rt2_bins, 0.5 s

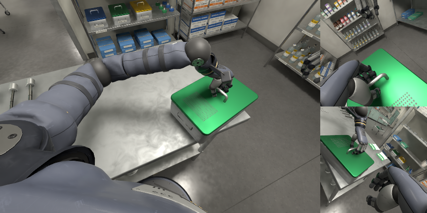R 601 -302 220, -2 10 -99, 27 96 10, 18, tips 15 30 124, 21 63 126, 4 64 125, -13 64 121, -27 66 109. L 517 -52 119, -6 -15 -99, -73 68 -6, 17, tips 15 -32 123, 23 -65 126, 4 -62 124, -13 -66 122, -29 -66 110. Camera 115 26 540, 51 21 -83, 38 -93 0

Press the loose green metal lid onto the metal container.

0 128 128 128 128 128 128 205 128 128 128 128 128 128 128 128 128 128 128 128 128 128 128 128 128 128 128 128 128 108 128 138 128 127 125 128 128 121 128 128 129 128 128 126 128
